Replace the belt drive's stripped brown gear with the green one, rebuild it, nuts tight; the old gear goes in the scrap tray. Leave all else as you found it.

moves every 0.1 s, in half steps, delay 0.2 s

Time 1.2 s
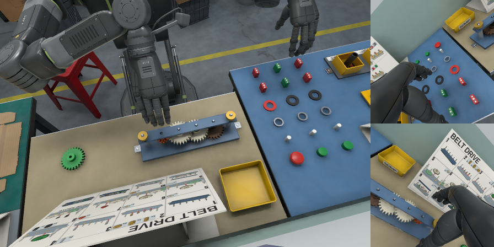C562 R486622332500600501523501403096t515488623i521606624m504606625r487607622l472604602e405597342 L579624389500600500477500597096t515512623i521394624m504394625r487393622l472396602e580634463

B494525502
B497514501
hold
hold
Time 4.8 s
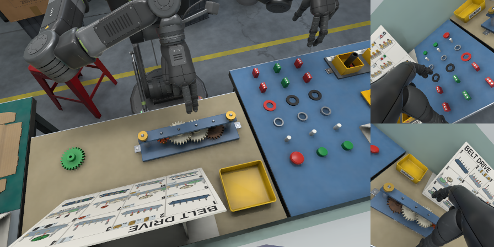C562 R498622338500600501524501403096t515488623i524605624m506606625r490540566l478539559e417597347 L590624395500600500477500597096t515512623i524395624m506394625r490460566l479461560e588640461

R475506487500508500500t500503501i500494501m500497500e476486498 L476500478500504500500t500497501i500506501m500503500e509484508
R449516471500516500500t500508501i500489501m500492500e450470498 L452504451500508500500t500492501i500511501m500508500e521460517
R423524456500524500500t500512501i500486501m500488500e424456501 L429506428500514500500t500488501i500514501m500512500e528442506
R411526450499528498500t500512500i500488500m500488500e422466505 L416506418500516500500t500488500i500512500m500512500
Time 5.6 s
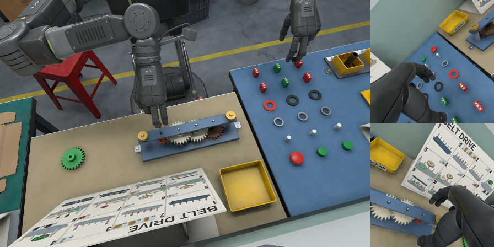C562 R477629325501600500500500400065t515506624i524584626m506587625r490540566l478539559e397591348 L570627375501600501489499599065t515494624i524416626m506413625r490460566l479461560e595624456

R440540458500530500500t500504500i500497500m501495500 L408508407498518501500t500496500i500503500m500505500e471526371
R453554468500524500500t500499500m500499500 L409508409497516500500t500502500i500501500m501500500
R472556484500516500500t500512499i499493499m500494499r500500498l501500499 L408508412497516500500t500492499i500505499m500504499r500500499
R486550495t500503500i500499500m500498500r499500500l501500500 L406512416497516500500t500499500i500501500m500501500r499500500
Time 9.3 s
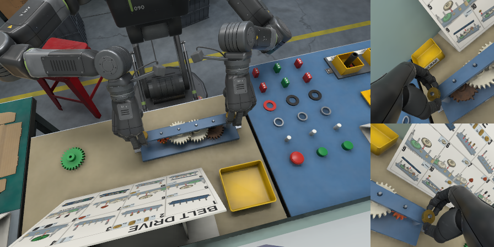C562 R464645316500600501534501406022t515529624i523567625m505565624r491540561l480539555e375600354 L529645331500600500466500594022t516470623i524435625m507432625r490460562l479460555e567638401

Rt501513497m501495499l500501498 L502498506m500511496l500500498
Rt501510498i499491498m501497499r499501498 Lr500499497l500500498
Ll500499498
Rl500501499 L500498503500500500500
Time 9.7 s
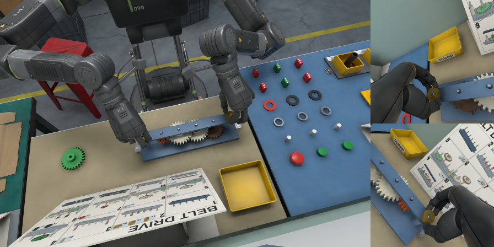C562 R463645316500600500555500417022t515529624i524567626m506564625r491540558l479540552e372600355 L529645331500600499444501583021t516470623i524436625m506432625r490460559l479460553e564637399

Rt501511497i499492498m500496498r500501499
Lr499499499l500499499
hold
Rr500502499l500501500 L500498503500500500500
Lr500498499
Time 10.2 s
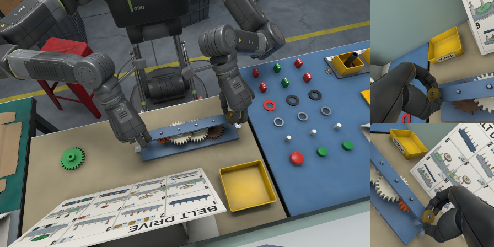C562 R463645316501600501555500417022t515529624i524567626m506565624r490542556l478541551e372600355 L529645331501600499444501583021t516470623i524436625m507432625r490458556l478458551e564637399

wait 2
Rt501507498i499494498m500497499 L502496506t500490498i499506499m500507498
R502498506t500502500i500498500m500499500 L502496509503502500500t500497499i500502499m500502499r500501500e511490501
Rt500499500i500501500m500501500 Lt500501500i500499500m500499500e514484502
R496498505t500499500i500501500m500501500 L496498505t500502500m500499500e512480499
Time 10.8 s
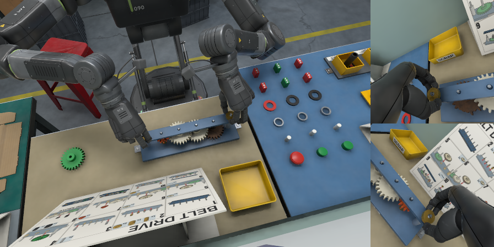C562 R463645316501600501555500417023t515529624i524567625m506565624r490543556l478542551e372600355 L529645331500600499444501583022t516470624i524435625m507432625r490457555l478458550e564637399

R473498501t500498500i500502500m500502500 L471496502t500503500i499499500m500499500e499474486
R454498500t500497500i500502500m500502500 L452496500e494466476
R474498512 L474498512t500502500m500502499e518460494
R515498529 L515498529e551460523
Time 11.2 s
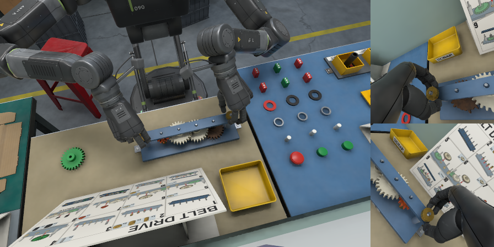C562 R460645316501600500555500417030t515526624i525575626m506568625r490543556l478542551e369600357 L525644331501600500444500583030t516473623i524433625m507423627r490458556l478458550e566631397

R547498547i499492499 L550498548m499509498e572458548
R559496553i499489498 L559498550m498513497e570454554
R559496517i499487498 L559500515m498516496e548456536
R544496466m501486497 L541498465i496516498m499507498e511470501
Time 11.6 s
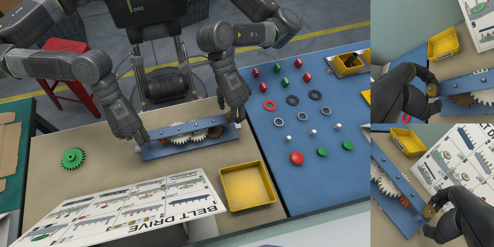C562 R464645320501600500554500416037t514525624i524574626m505580627r490543556l478542551e372600355 L530644336501600499445501583036t516474623i527419627m507427626r490458556l478458550e577623403

R489500425i500501500r500499501l500499501 L489496427i499508498m500499500r500500501l500500501e467486457
R441504427t500499500m500499500r500498504l501498503 L438498427t499501500i500499499m500497501r500502503l501503503
R419502477m500502501r500499503l500499502 L417498478t501501500i501496500m500497501r500501506l501502505
R425502521t491505500m500503501r500499502l500499502 L427496524t514494501m500498501e480496478
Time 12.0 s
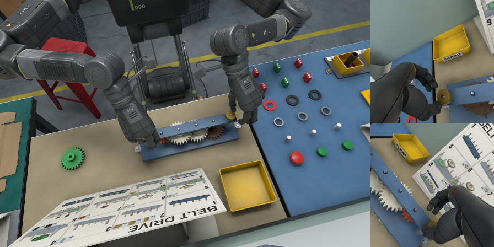C562 R467644313501600501556501417034t526519625i523569625m506567624r490542557l478541552e376600353 L532644328500600501444499583034t503482623i523434624m506431624r490458557l478459552e574619399

R476500547t491508499r500500502l500500502 L480496549t508493501i500498501r500500504l500500503e521482514
R527496555t498502500 L531494552t501499500r500501503l500500503e545482538
R557494554t499500500r500500502 L557496554t499500500r500500502l500500502
R570496557r500500502l500500502 L566500555m498510498r500500502l500500502
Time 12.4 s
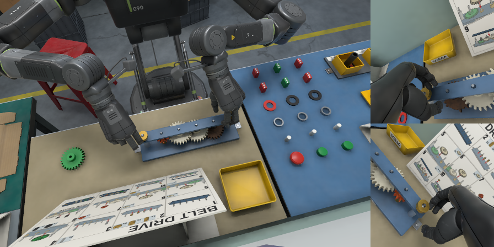C562 R457645316501600501554500416032t515524624i522573625m506570625r490541560l478540555e368601357 L523644331501600500445500584033t517476624i524430625m508425626r490459562l479460556e572618396

R562496518i501487499 L558500516m498514497
R541496465i501494500m501489498r500500502 L539500462i497513498
R487494421i500499500r500500502l501500502 L488500423i499506499m499500500
R438498424i500501500m500499500 L441502427i500501500m500498501r500500501l501500501
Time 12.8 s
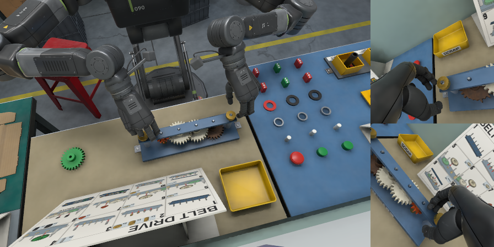C562 R470644319500600500555500417031t515523624i524569625m506571625r490541562l478540557e378600352 L536644335500600500445500583031t515476624i524429625m506432625r490459565l478460558e580616405

R416498474r500500502 L420498479e452498448
R422500520t491507499i500501500m500501500l500499501 L431496526t511492500i500499500
R477502548t494508499r500499501 L480498549t506494500i500499500
R527498555t498502500r500499501 L526494550t501499500
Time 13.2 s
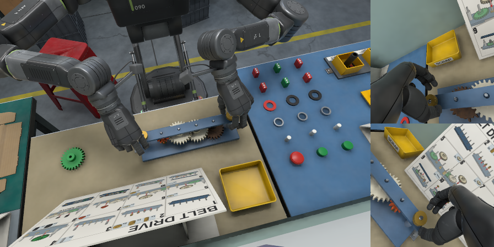C562 R458645313501600501555500416033t516522625i524570625m506570625r490541565l479540558e369601357 L524644329500600501445500583033t514478624i524431625m506430625r490459565l479461559e572616396

R557496554t499500500l500500501 L556496553
R571496556 L566498552m498510497
R564496514501496502500i501488499 L559500515m498515496
R546496464i500493499m501490498 L542498462i497513499m499506498
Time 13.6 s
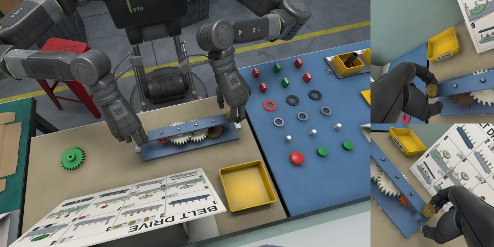C562 R464645320501600500554500416039t515523624i524575626m505580627r490540566l478539560e373601355 L530644336500600499445501584039t516477624i526418626m507426626r490459566l479461559e579617403

R487496424i500499500e508496497 L488500423m500500501e463492455
R438502429m500499500 L438502424i500501500m500498501e440492433
R416500479 L416498477
R424502523t487507499 L430496527t512491500
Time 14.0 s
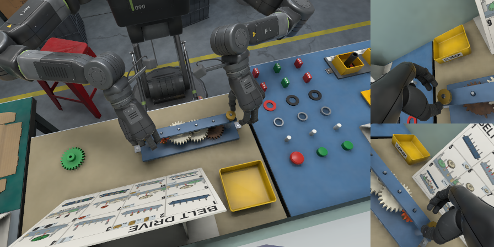C562 R467644312500600502556501417038t527517625i524569625m506570625r490540566l478539560e376600353 L532644328500600501445499583040t504485624i523431625m506430625r490459566l479461559e575616399

R481500550t493508499 L481498550t505493500i500499500
R532494554t499502500 L532496554t501498500
R560494555 L557498554t499500500
R571496559 L569500556m498509498
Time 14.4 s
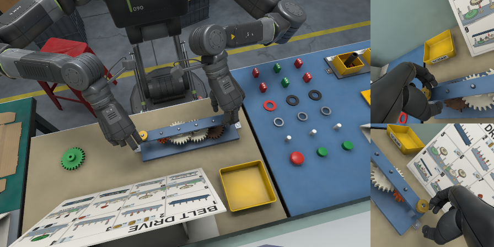C562 R458645316501600500554500416034t514524624i522575626m506570625r490540566l478539560e368601357 L523643332500600499446501584035t516476624i524430625m509422627r490459566l479461559e574617398

R562496518i501488499 L561500516m498515497
R543498464m501489498 L539498462i497514499m499506499e502492499
R490500422i500499500 L487498421i499506499m500501500e464490454
R441506424i500501500m500499500 L437504425i500501500m500498501e440496433
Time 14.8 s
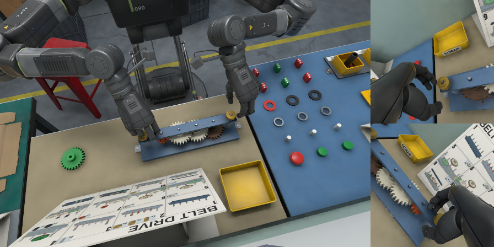C562 R471644319500600500555500417032t515523624i524569625m506571626r490540566l478539560e378600352 L536643335500600500445500583031t515477624i524429625m506432625r490459566l479461559e580617405

R419504474m500501500 L417500478e449504448
R425502518t491504500i500501500 L428498528t512491500e474508477
R476500544t489510499 L480498549t505494500i500499500
R525494549t497503499 L525496549t501499500
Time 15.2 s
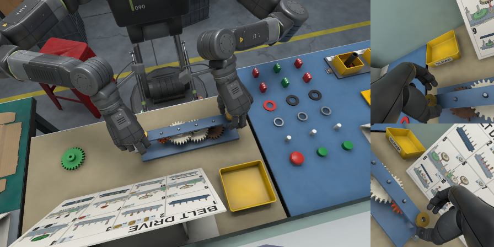C562 R459645313500600501555501417034t517521625i524570625m506570625r490540566l478539560e370601356 L523644329500600501445500583033t514478624i524430625m506430626r490459566l479461559e571617395

R536494533t498501500 L537496532m500502499
Lm498508497
Ri501491499 L509500515m497515496
Ri500491499 Lm498516496
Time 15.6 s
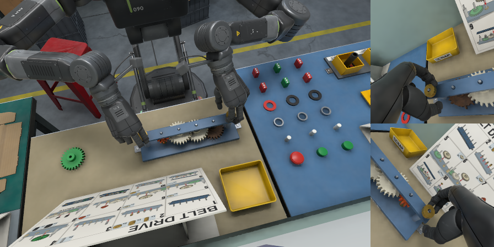C562 R462645317500600501555500416036t514524625i524576626m506572626r490540566l478539560e371601355 L527643333500600499445501584039t516477624i525426626m508418627r490459566l479461559e576617399

Ri500491499m501496499 Li498507499m498518496
Ri499490499m501495499 Li498510499m499519495
Ri499490498m501494499 Li497511498m499520494
R505496516i498489498 L502500516i497513498m500520494
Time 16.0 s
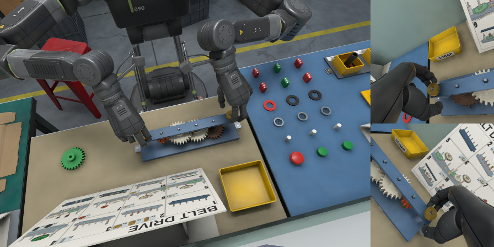C562 R463645318501600501555500417036t514524625i525575626m506574626r490540566l478539560e371601355 L528643334500600499445501583040t515477624i525422626m506421627r490459566l479461559e576617400

R523496536m501493498 L520500535i497514498m500520494
R539496541i498489498 L534500537i497516498m501519494
R546498500i499493498m500488497 L540500496i497520497
R528498445i500503501m499488497 L525500445i499519497m501493503
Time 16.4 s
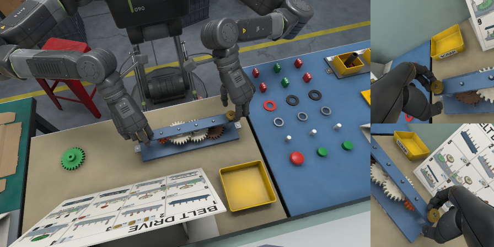C562 R467644322501600501555500417032t514524625i523564624m508576626r490540566l478539560e374601354 L532643338501600499444501583030t515477624i523423626m505441621r490459566l479461559e580617404

R478500416i501507501m499500500 L481500416i500506498m501487504e458492449
R432500436m500504501 L435500436i501494501m500488504e444492437
R415496488i500504500 L421496490i501490502m500494502
R430498527t487508499m500503501 L442498533t510489500
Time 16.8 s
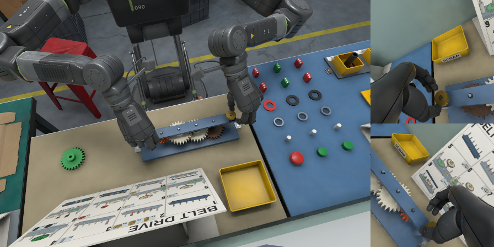C562 R467644312501600502556501417038t528516625i524569625m506567624r490540566l478539560e376601353 L531644327500600501445499583036t507486624i522439623m506432624r490459566l479461559e574616398

R489498551t494507498e479492512 L491500550t503495500i501496501
R537496555t499502499 L538498549t500499500
R561494556 L560498555
R568496551i501493500 L564500549i500499500m498510498
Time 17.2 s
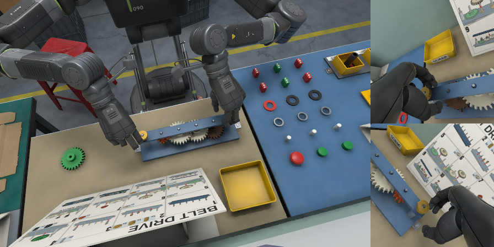C562 R459644316501600500554500416034t514524624i522577626m506570625r490540566l478539560e369600357 L524643332500600499445501584036t516476624i524430625m509421627r490459566l479461559e574617398

R561494506t501499500i501490499 L555500503i498507499m498512497
R533494451i500497500m500490498 L531500448i497512499m500503499
R479496420m500498499 L478500416i499504500m500499500
R432500436i500501500 L431502434i500501500e441494434
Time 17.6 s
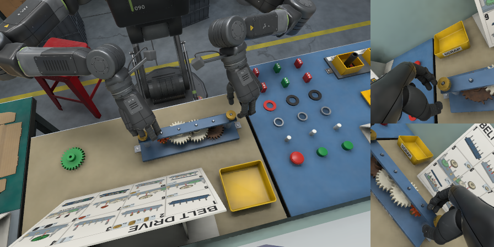C562 R471643318500600500555500417031t515524624i524569625m506570625r490540566l478539560e379600352 L536643334500600500445500583031t515477624i524430625m506432625r490459566l479461559e579617404

R415500488t497501500m500501500 L416498489i501499500
R425504528t489503500 L435496533t515489501
R480514549t488502500 L487498548t506494500i500499500
R533500553t496501500 L534494550t501498500
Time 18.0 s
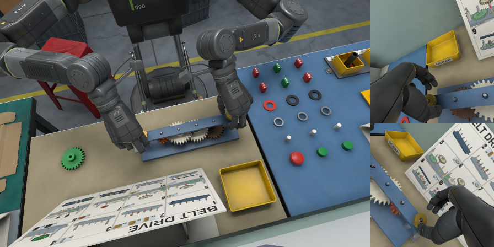C562 R460642312500600501555501417032t520523624i524570625m506570625r490540566l478539560e373600355 L525644328500600500445500583034t513479624i524431625m506430625r490459566l479461559e572616396

R561496559t498500500 L560494555t499500500
R567498554 L566496550m498510498
R559496507i500490499 L558498506m498514497
R532496453i500497500m501490498 L529496452i497512499m499504499e493490488
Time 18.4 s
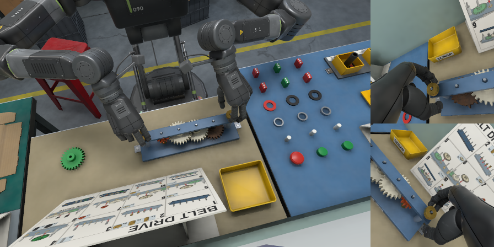C562 R466644321501600501555500416037t514524624i524572625m506578627r490540566l478539560e374600354 L531643336500600500445500583038t516476625i526419626m507427626r490459566l479461559e579618404

R477502419i500499500m500497499 L475498418i499504499m500499500e457490448
R433508433i500501500m500499500 L430500433i500501500e440496433
R418504485t497501500m500501500 L417498488i501499500e453504453
R431502526t488505500 L438498531t511490500e482508484
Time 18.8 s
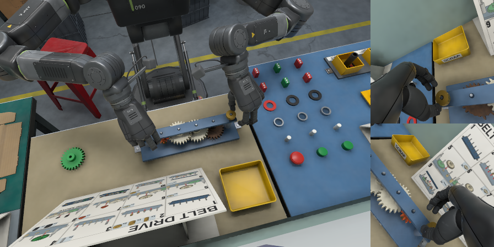C562 R467643312501600502556501417036t529518624i524569625m506569625r490540566l478539560e376601353 L531643327500600501445499583040t505486624i523431625m506430625r490459566l479461559e574616398

R487496548t490508499 L489500551i500499500
R535494554t498502500 L536498553t500499500
R559494556e536490482 L563498555
R564496549t501500500i501492499 L565500548m497511498
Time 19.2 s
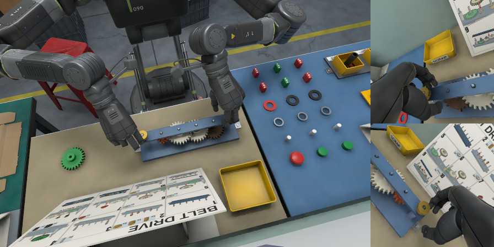C562 R460644316501600500554500416035t514523624i523577626m506570625r490540566l478539560e370601356 L524643332501600499445501584037t516476624i524430625m509420627r490459566l479461559e574617398

R554498504i500492499 L555500503i498508499m499513498
R527498446i500498500m500493499 L526498449i498511499m500503500
R475498418i500501500m500498500 L476498417i500503500
R431498437m500500501 L430500436i500501500m500498500
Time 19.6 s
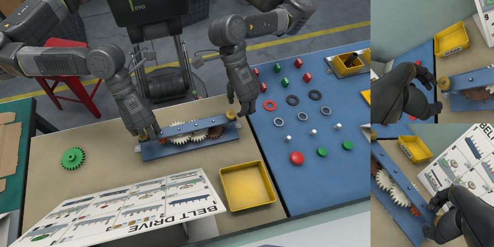C562 R471644318500600501555500417031t515524624i524569625m506570625r490540566l478539560e379600352 L536643334500600500445500583031t515477625i524430625m506432625r490459566l479461559e579617404

R416496489m500501500 L416498489i500499500e453500453
R432500527 L439498532t509489499i500499500m500499500e485502484
R491500553t495506499 L492498552t503496499
R535496554t499502500 L538498552t500499500
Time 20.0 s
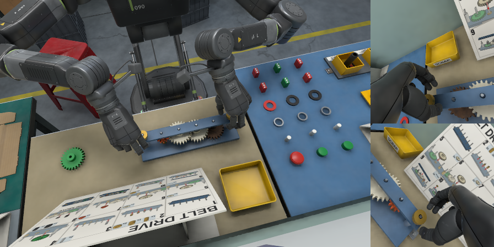C562 R458644313501600501555501417033t516522624i524570625m507570625r490540566l478539560e369601357 L523643329501600500445500583032t515477625i523430625m506430625r490459566l479461559e571617395

R560494557 L563500555t499501500
R559498553t501500500i500491499 L560502555m498512498
R538500519i499491499 L539502521i498509499m499513497
R512502476i500498500m500491499 L510500477i498512498m500503499
